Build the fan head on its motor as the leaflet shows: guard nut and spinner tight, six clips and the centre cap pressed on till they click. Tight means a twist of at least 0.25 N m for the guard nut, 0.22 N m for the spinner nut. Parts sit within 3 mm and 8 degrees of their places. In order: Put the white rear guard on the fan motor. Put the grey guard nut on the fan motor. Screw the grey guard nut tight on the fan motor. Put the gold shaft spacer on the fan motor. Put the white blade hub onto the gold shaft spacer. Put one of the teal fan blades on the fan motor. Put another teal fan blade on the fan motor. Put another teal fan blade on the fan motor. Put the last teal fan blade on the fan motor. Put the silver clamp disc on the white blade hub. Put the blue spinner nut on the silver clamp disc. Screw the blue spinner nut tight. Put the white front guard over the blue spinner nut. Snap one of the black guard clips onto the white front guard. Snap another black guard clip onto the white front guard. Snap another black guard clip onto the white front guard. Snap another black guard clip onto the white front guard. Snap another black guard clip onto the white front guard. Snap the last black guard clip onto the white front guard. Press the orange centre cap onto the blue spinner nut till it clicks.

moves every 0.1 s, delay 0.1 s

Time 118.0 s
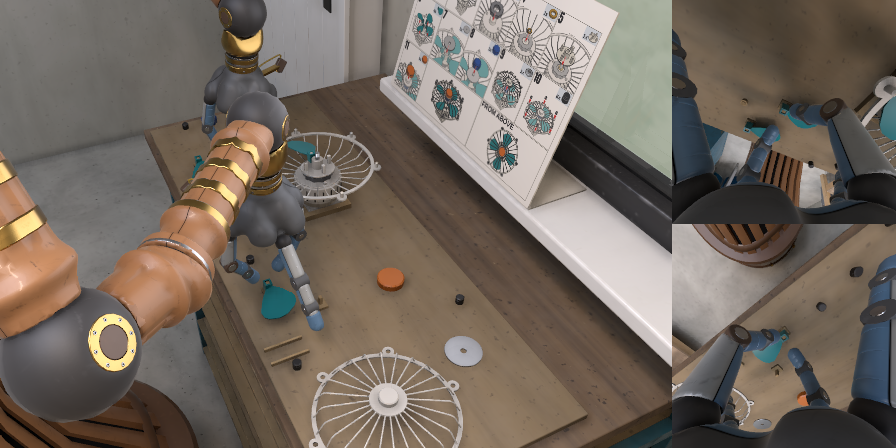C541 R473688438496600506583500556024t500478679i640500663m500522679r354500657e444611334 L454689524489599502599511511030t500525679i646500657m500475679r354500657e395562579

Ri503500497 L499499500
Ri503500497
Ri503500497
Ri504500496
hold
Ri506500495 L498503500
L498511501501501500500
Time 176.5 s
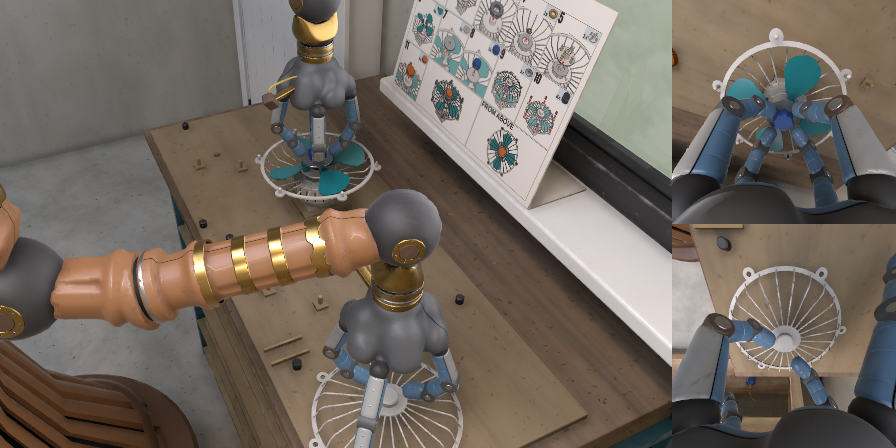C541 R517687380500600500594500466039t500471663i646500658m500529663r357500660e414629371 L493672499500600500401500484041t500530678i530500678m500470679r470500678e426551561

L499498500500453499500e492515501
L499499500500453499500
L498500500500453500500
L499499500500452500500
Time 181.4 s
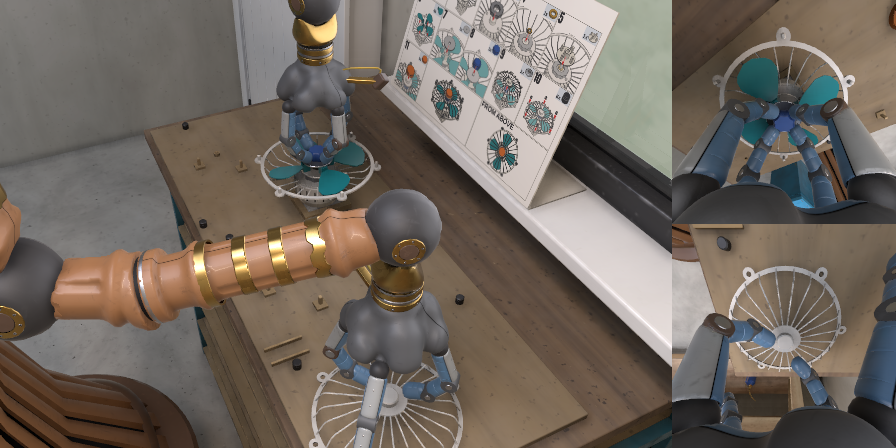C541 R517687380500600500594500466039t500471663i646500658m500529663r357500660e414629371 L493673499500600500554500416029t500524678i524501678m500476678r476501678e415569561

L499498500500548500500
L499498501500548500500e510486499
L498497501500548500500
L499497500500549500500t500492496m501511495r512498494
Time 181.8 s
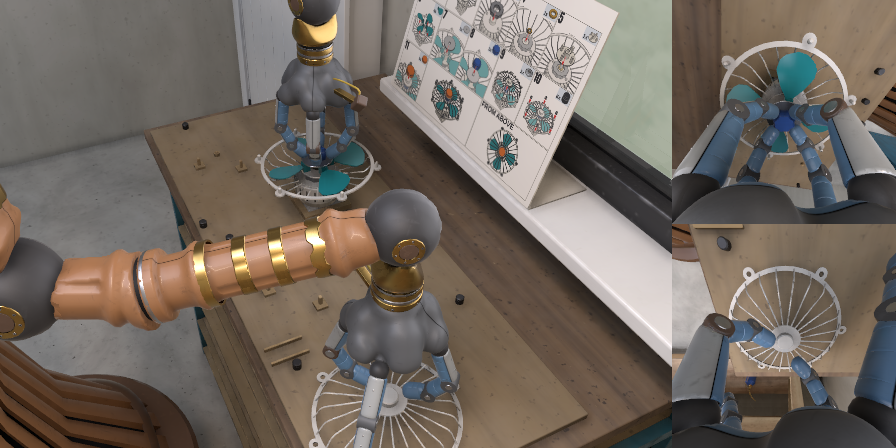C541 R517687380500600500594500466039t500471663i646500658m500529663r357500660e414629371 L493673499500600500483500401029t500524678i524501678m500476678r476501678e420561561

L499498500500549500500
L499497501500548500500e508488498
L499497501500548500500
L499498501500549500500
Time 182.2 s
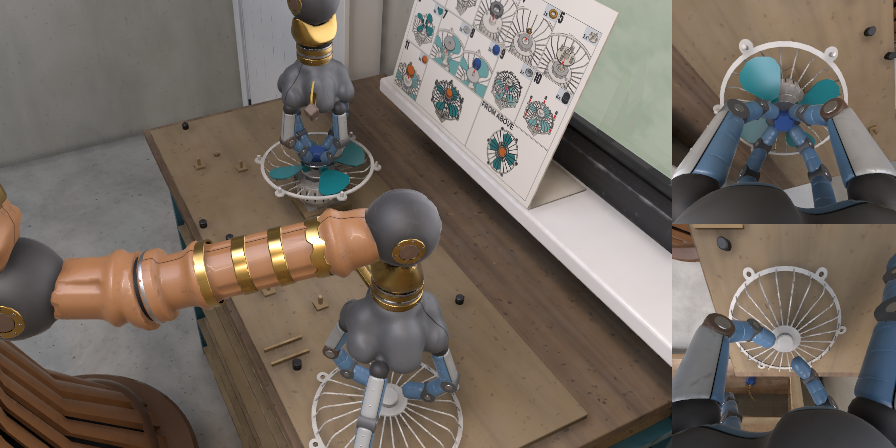C541 R517687380500600500594500466039t500471663i646500658m500529663r357500660e414629371 L493673499500600500421500439029t500524678i524501678m500475678r476501678e423555561

L499498500500548500500
L500498501500548500500e508491496
L499498501500544500500
L499498500500535500500
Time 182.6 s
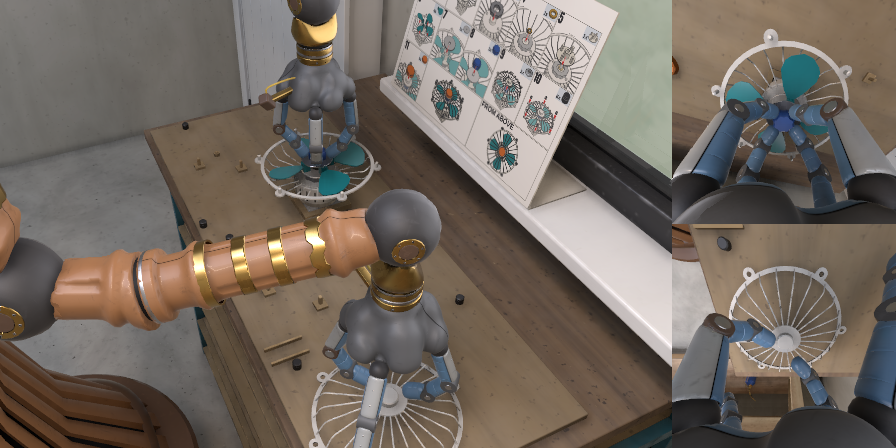C541 R517687380500600500594500466039t500471663i646500658m500529663r357500660e414629371 L493673499500600500400500508029t500524678i524501678m500475678r476500678e427549560

L499498500500523500500
L499497500500510500500
hold
hold
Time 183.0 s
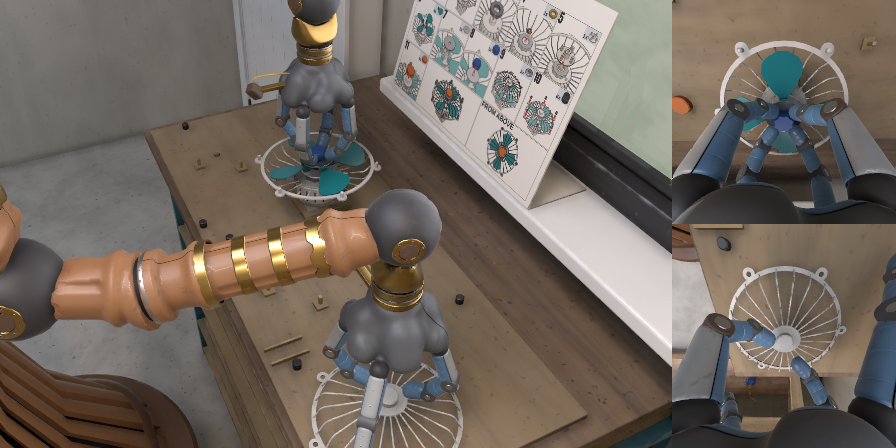C541 R517687380500600500594500466039t500471663i646500658m500529663r357500660e414629371 L493673499500600500407500536029t500524678i524501678m500475678r476500678e428547560

hold
hold
L499496500i488499494m499512494r512500494
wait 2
L500495500t500496498i493499497m500507497r507500497
Lt500499500i499500500m500501500r501500500
L499495500t500501500i501500500m500499500r499500500
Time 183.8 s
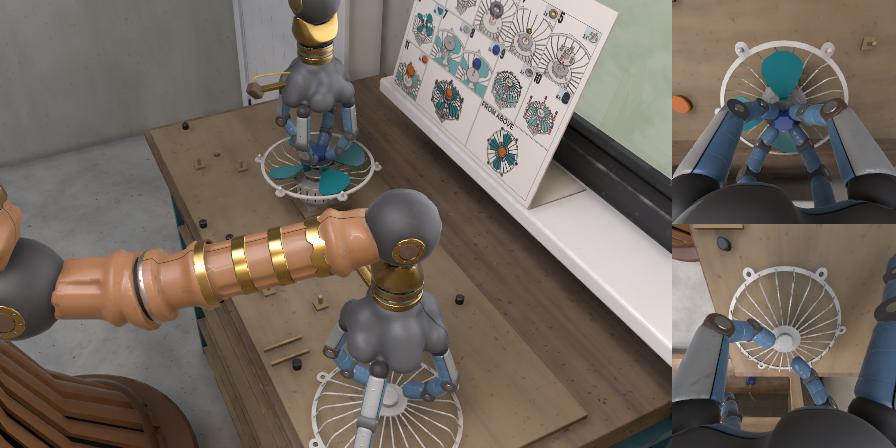C541 R517687380500600500594500466039t500471663i646500658m500529663r357500660e414630371 L493673499500600500407500536030t500524678i525500678m500475678r476500678e428547560

Lt500501500i501500500m500498500r499500500
Lt500501499i502500499r498500499
L499500500500498500500t500502500i503500500m500496500r497500500
L499501500500487500500t500503500i503500500r497500500
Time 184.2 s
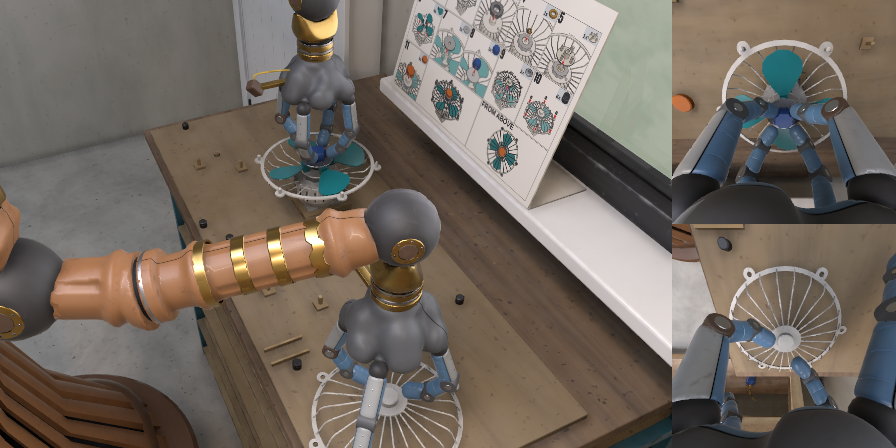C541 R517687380500600500594500466039t500471663i646500658m500529663r357500660e414629371 L493672499500600500407501536033t500526678i526500678m500473678r474501678e428546560

L498500500500474500500t500502500i502500500e494514501
L498500501500462500500r498500500e490520502
L498500500500455500500t500502500i502500500m500499500r498499500
L498499501500453500500m500498501r497499501e494515500
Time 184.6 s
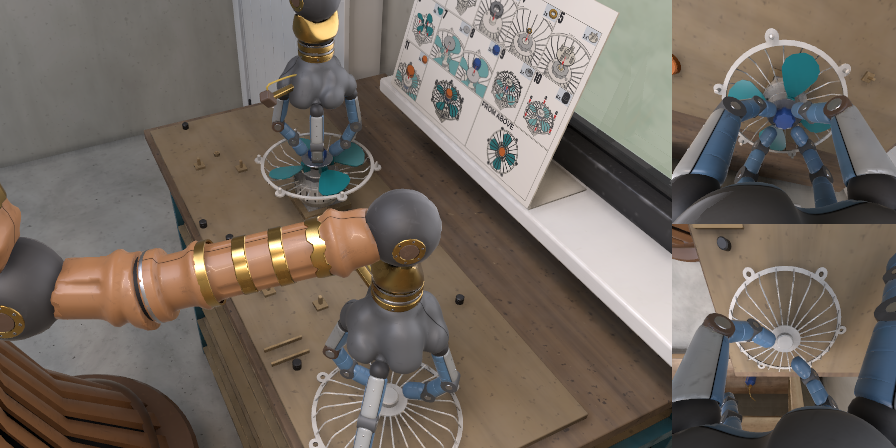C541 R517687380500600500594500466039t500471663i646500658m500529663r357500660e414629371 L494672499500600500400500491038t500528678i529500678m500471678r471501678e426550561

L498499500500453500500t500502501
L499499499500453500500e493517499
L499499499500453500500
L499500501501452500500
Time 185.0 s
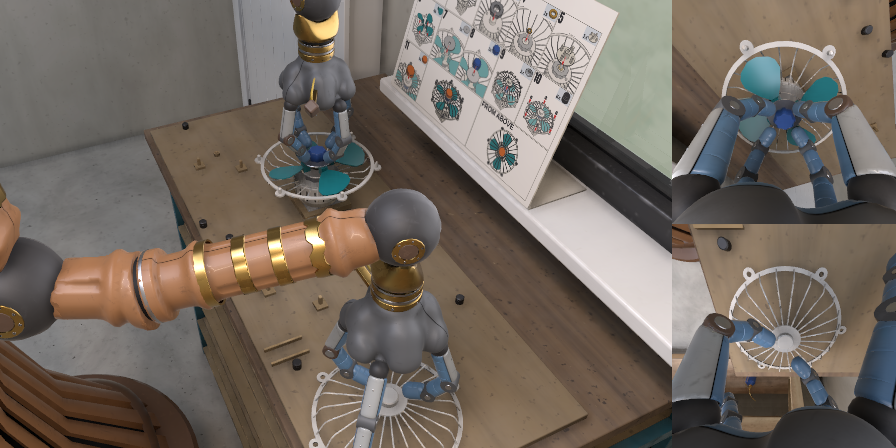C541 R517687380500600500594500466039t500471663i646500658m500529663r357500660e414629371 L493672499500600500432500427042t500531679i530500678m500469679r469500679e422557561

L498500500501451500500
L498499499500451499500e491519498
L498499499500451499500
L499499500500451500500
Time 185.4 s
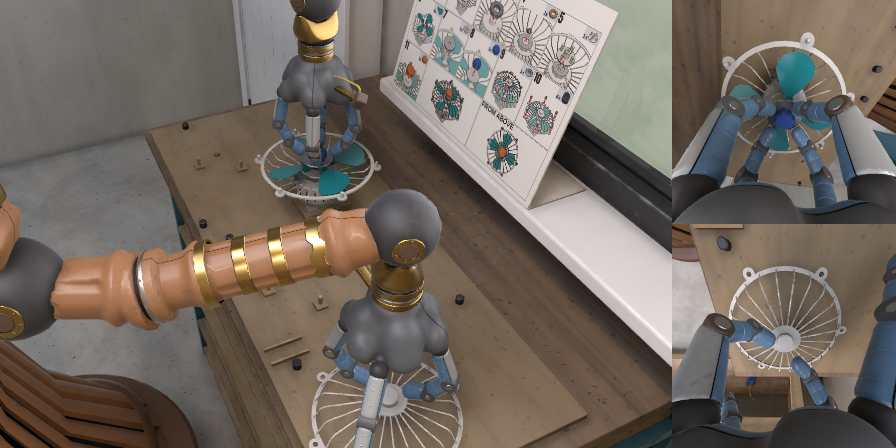C541 R517687380500600500594500466039t500471663i646500658m500529663r357500660e414629371 L493672499500600500500500400042t500531679i531500678m500469679r469500679e419563561

L499499501500451500500e491520495
L498500500501451500500
L499500499501450500500
L499499500501450499500
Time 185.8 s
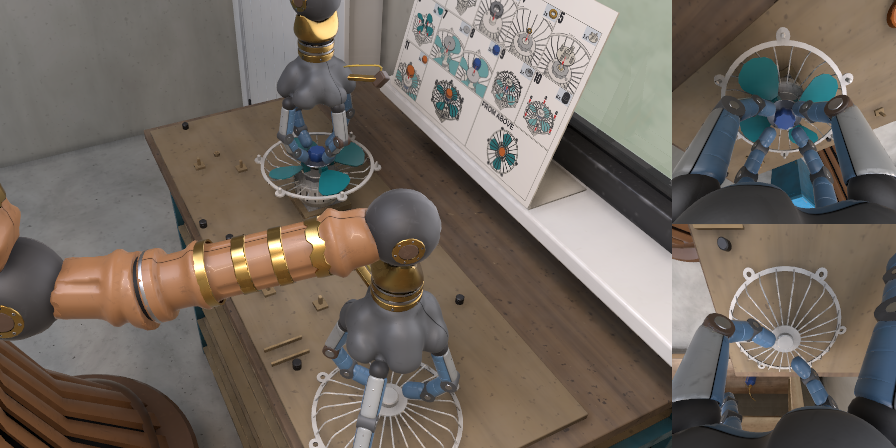C541 R517687380500600500594500466039t500471663i646500658m500529663r357500660e414629371 L493672499499600500569501428042t500531679i531500678m500469679r469500679e414572560

L498499500500450499500e489522492
L499500500500450500500
L499500500501449500500
L499500500501448500500e490523487
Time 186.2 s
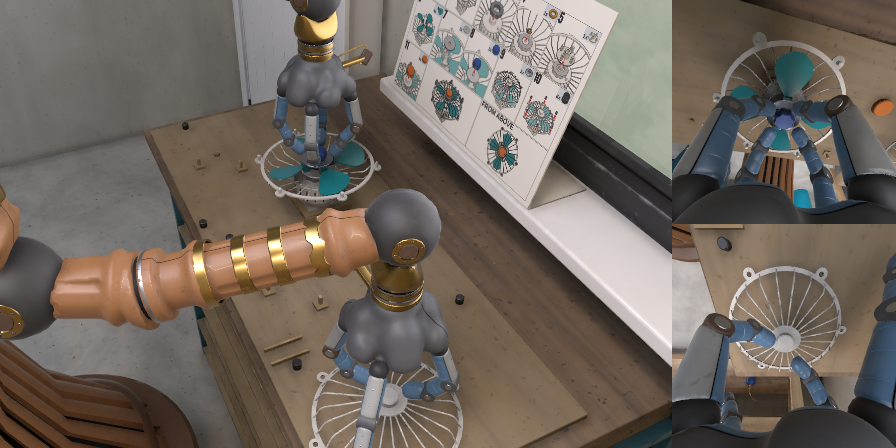C541 R517687380500600500594500466039t500471663i646500658m500529663r357500660e414629371 L493672499499600499599501487042t500531679i531500678m500469679r469500679e409581557

L498499500500448500500
L498499500500448500500
L499499500501449500500
L499500499501449500500
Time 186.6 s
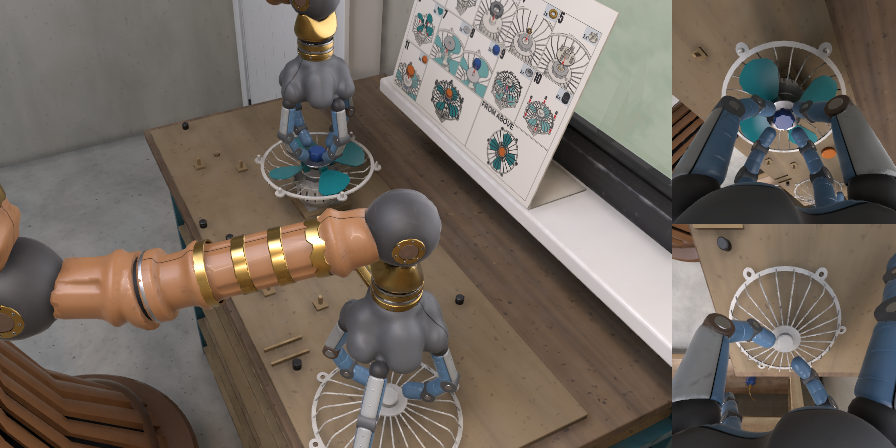C541 R517687380500600500594500466039t500471663i646500658m500529663r357500660e414629371 L493672499499600499572501570042t500531679i531500678m500469679r469500679e403591552

L499500499501448500500e491523479
L499500499501447500500
L499500500501448500500
L499500501501457500500
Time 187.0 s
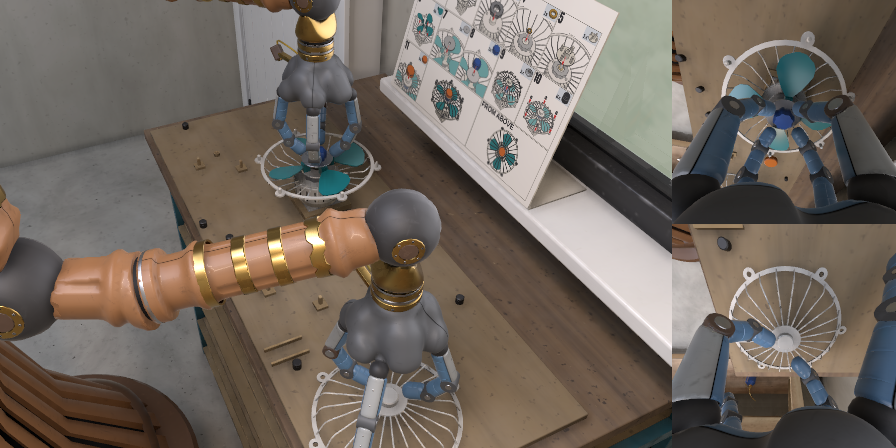C541 R517687380500600500594500466039t500471663i646500658m500529663r357500660e414629371 L493672499500600499499501600042t500531679i531500678m500469679r469500679e399601544

L498500500500468500500
L499499500500483499500
L499499500501495499500
hold
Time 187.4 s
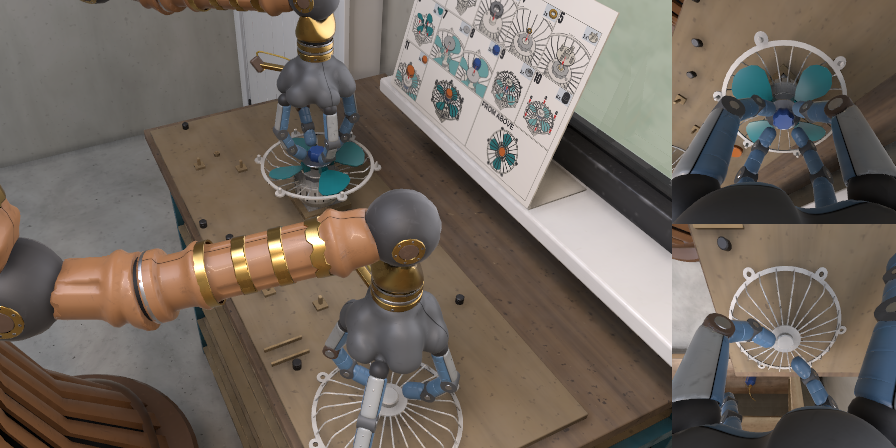C541 R517687380500600500594500466039t500471663i646500658m500529663r357500660e414629371 L493672499500600499460501592042t500531679i531500678m500469679r469500679e396606538

hold
hold
hold
L498501500
hold
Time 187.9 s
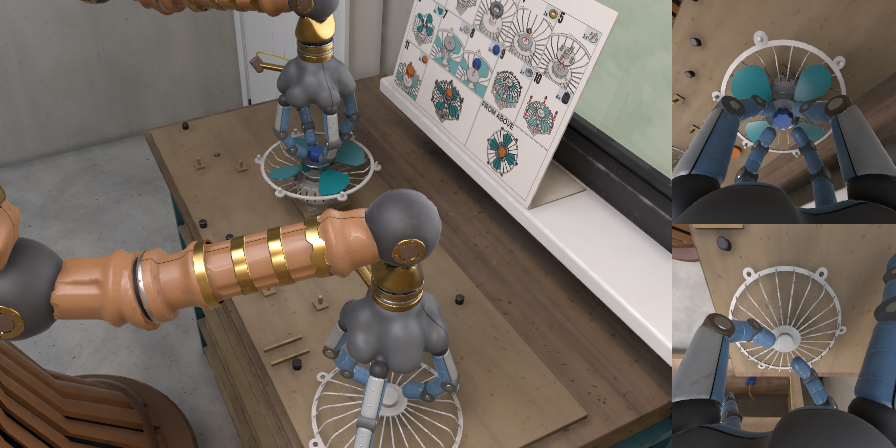C541 R517687380500600500594500466039t500471663i646500658m500529663r357500660e414629371 L493672499500600500460500592042t500531679i531500678m500469679r469500679e396606538

hold
hold
R500507500 L499500500t500495500i496500501m500506500r505500500
R500515500e504499493 Lt500489500i490500501m500511500r511500500
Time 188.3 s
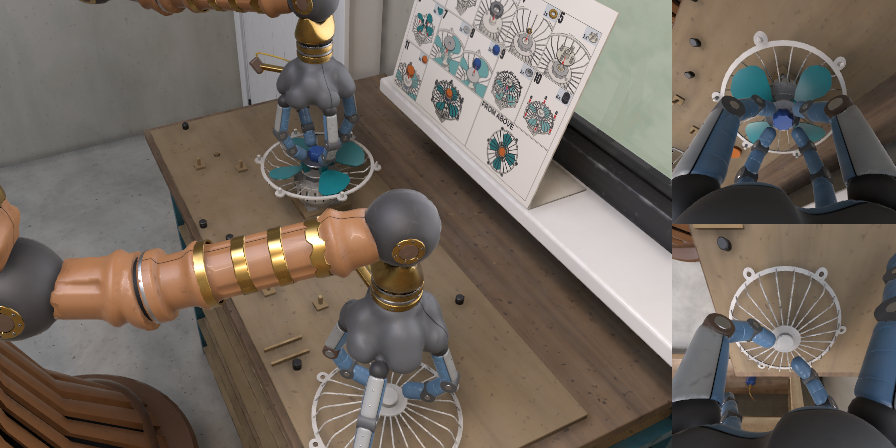C541 R517687380500600500594500466039t500471663i646500658m500529663r357500660e414629371 L493672499500600500460500592042t500531679i531500678m500469679r469500679e396606538

R500515500e503499494 Lt500489500i489500500m500512500r512500500
R499512500 Lt500495497i493499496m500508496r508500496
R498506501 Lt500490493i484499490m500517489r515500490
L499500500500502500500t500483488i474499483m500527482r525500483
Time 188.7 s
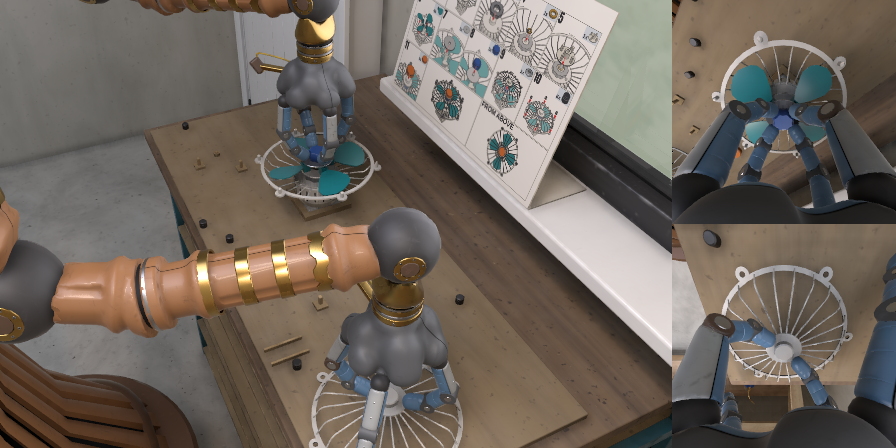C541 R518694380500600500594500466038t500471662i646500658m500529662r357500660e414629370 L493672499500600500460500592030t500524679i526500680m500475680r476500680e396606538

L499499500500513500500t500485491i478500487m500524486r522500487
Rm501500501 L499498500500526500500t500489494i482500490m500519490r517500491
L499497500500539500500t500488494i481500490m500520489r518500490
L499497500500548500500t500486492i478500488m500523487r521500488
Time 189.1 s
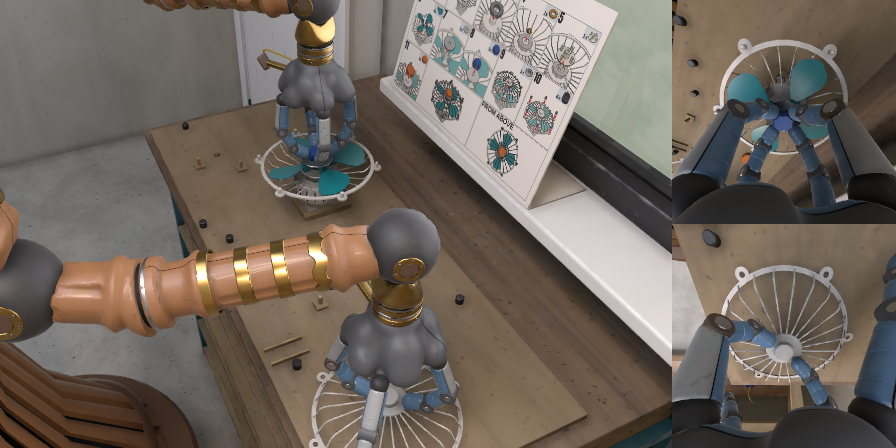C541 R518694380500600500594500466038t500471662i646500658m500529662r357500660e414629370 L493673499500600500487500599028t500523678i524501678m500476678r477500678e397604540

L499498500499552500500t500483491i476500486m501526485r524500486
L498498501499552500500t500482490i474500485m501527484r525499485
Rm500500501 L498497501500552500500
Rt500499501 L499498500500553500500t500483490
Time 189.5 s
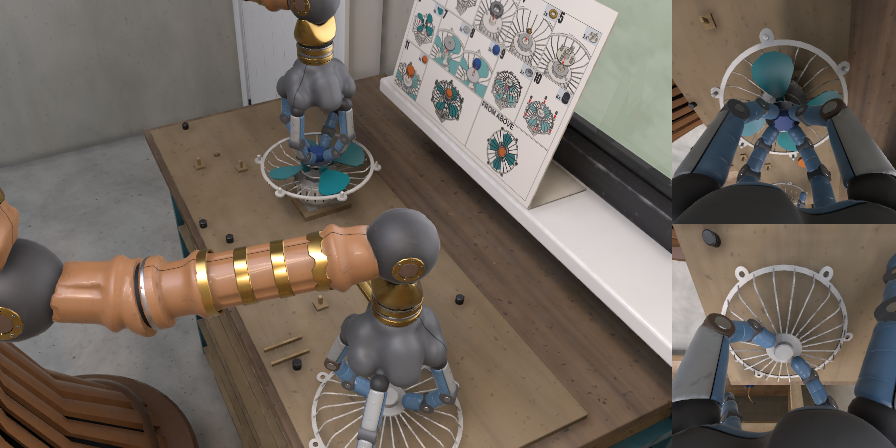C541 R518694380500600500594500466037t500471662i646500658m500528662r357500660e414629370 L493673499500600500561500579027t500523678i524501678m500476678r477500678e401595549

Rm500501502 L499498500500553500500
L499497501500552500500
L499497501500551500500e512479510
L499497501499551500500
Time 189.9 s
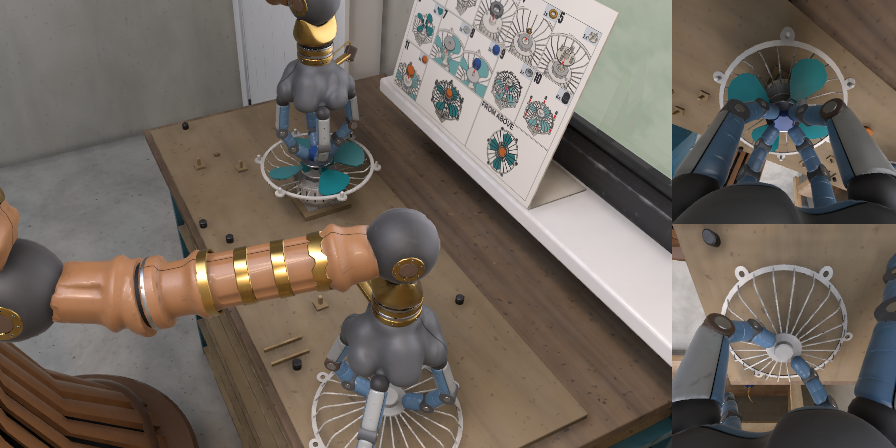C541 R518694380500600500594500466037t500471663i646500658m500528663r357500660e414629370 L493673499500600501599500510027t500523678i524501678m500476678r477500678e407585555

L499497501499551500500
Rt500499502 L499497501500550500500
Rm500502502 L499497500500550500500e512481504
L500497500500550500500
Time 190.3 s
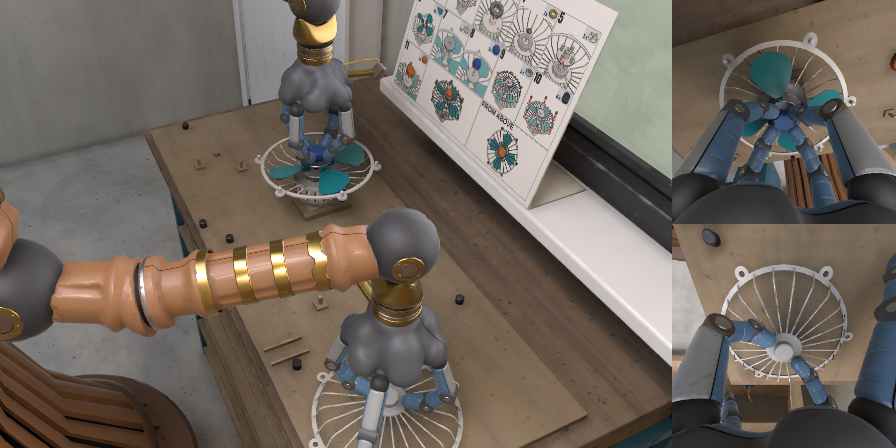C541 R518693380500600500594500466037t500471663i646500658m500528663r357500660e414629371 L493673499500600500578500437027t500523678i524501678m500476678r477500678e412575559

Rt500499501 L499497501500550500500
L499497501500550500500
Rm500502501 L500497501500549500500e510484502
L500497500500548500500
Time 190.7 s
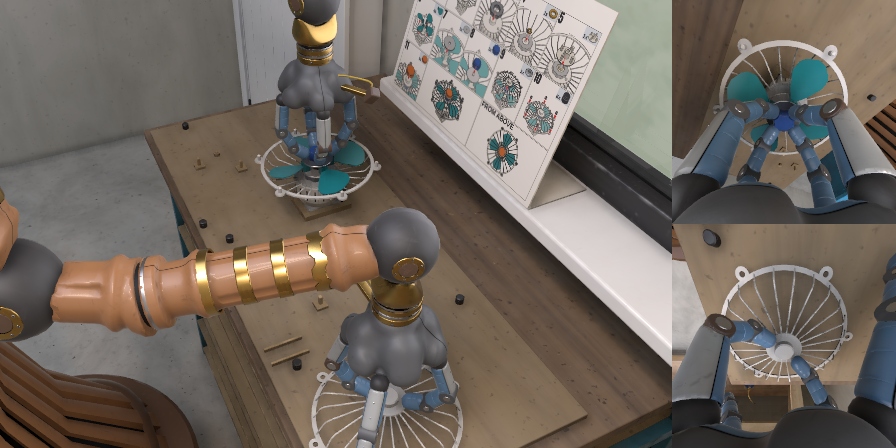C541 R518693380500600500594500466037t500472663i646500658m500528663r357500660e414629371 L493673499500600501512501401027t500523678i524501678m500476678r477500678e417566561

L500497501500546500500
Rm500502501 L500497501500542500500
L500497500500535500500
Rm500503501 L500497500500528500500
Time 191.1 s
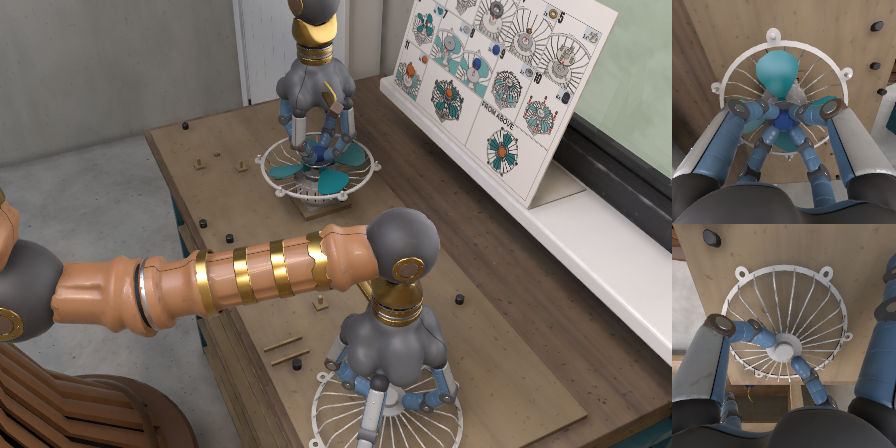C541 R518693380500600500594500466037t500472663i646500658m500528663r357500660e414630370 L493673499500600501448501415027t500523678i524501678m500476678r477500678e421559561

L500497500500524500500e504495498
Rt500498501 L500497500500523500500
Rm500502502 L499497500500523500500
L499497500500523500500
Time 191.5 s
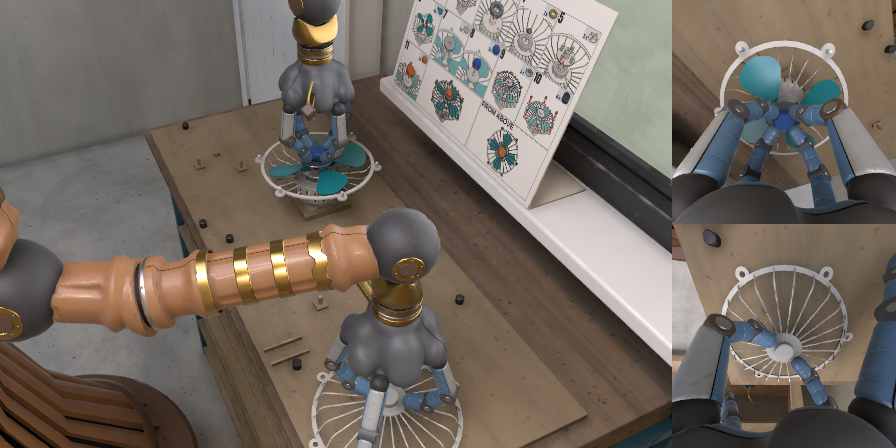C541 R518694380500600500594500466038t500472663i646500658m500529663r357500660e414629370 L493673499500600500420500440027t500523678i524500678m499476678r477501678e423556561

L500497500500523500500
L500497501500523500500
L499497501500522500500i475503485m505527483r525496485
L499497501500521500500
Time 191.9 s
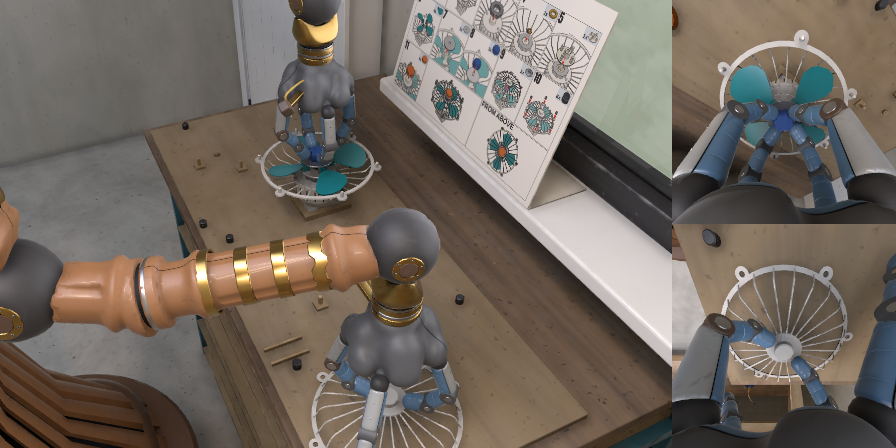C541 R518693380500600500594500466038t500471663i646500658m500529663r357500660e414629371 L493673499500600500405500470027t500523678i524498678m496477678r477503678e425553561

L500497501500516500500i475505485m508527483r524493485
L500497501500508500500
Rt500498502 Li475506485m509526484r524492485
hold
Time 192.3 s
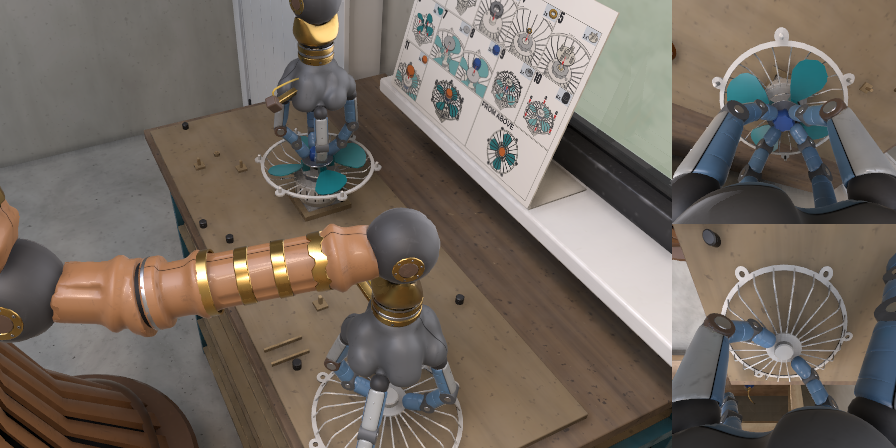C541 R518693380500600500594500466038t500471663i646500658m500529663r357500660e414629371 L493673499500600500401500488027t500523678i524498678m496477678r477504678e426551560

L499498500i475507485r524491486
Rm500501502 L499498500500503499500
L499497500500509499500i475507485m510526484r524490486e500500500
L499497501500513500500
